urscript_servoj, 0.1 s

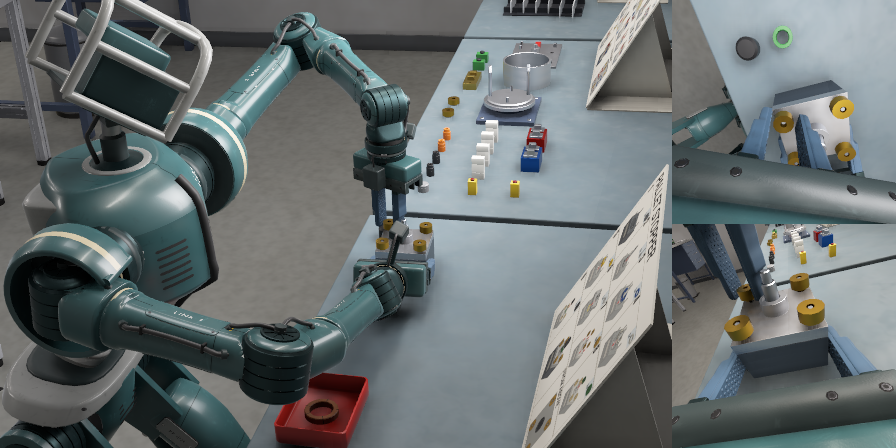R joints 83 11 -102 93 -37 10 -63, 397 218 27, -4 95 -29, 100 5 0, 84. L joints -38 118 47 122 111 -83 -65, 364 278 75, 0 0 -100, 90 -43 0, 28. Torso joints 280. Base. Camera 798 -1342 943, -28 84 -46, 96 28 -7
servoj([1.4571, 0.1936, -1.7754, 1.6311, -0.6408, 0.1699, -1.0983]) # right
rq_move(61) # right
servoj([-0.6685, 2.0619, 0.8275, 2.1308, 1.9459, -1.4521, -1.1359]) # left
rq_move(190) # left
set_torso([0.280])
set_base([0.000, 0.000, 0.0000])

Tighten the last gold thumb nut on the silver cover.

servoj([1.4556, 0.1937, -1.7750, 1.6316, -0.6426, 0.1684, -1.1003]) # right
rq_move(84) # right
servoj([-0.6290, 2.0812, 0.7758, 2.1322, 1.9618, -1.4231, -0.6538]) # left
